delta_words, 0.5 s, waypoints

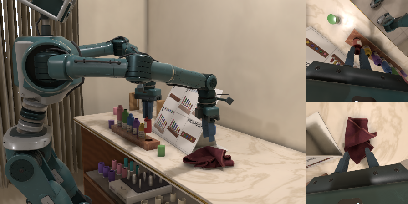R 212 386 1262, 8 100 2, 24 0 -97, 45. L -23 354 1457, -1 100 -3, -83 1 55, 15. Base. Camera 497, 0 20 98, 100 0 0

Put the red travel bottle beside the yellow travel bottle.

R up 39 tipaway 1 L down 18 ccw 25 tipleft 1 close 15 B500500500
